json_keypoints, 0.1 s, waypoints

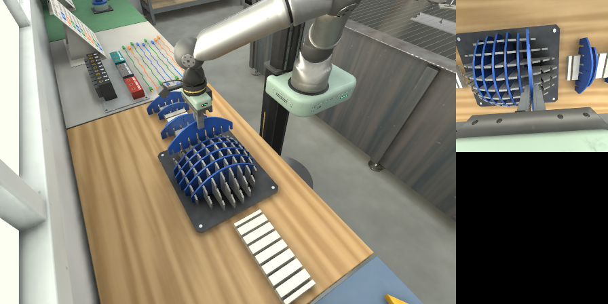R 104 -518 167, 1 0 -100, -100 -2 -1, 5. Base. Camera 662 -721 674, -59 32 -74, 49 87 -2
{"arm": {"points": [103.0, -518.2, 287.3, 116.0, -518.2, 167.4, 91.3, -518.6, 167.3]}, "base": [0.0, 0.0, 0.000]}

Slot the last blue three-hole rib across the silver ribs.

{"arm": {"points": [103.9, -518.1, 280.6, 113.8, -518.0, 160.6, 93.8, -518.3, 160.7]}, "base": [-0.6, -0.1, 0.000]}
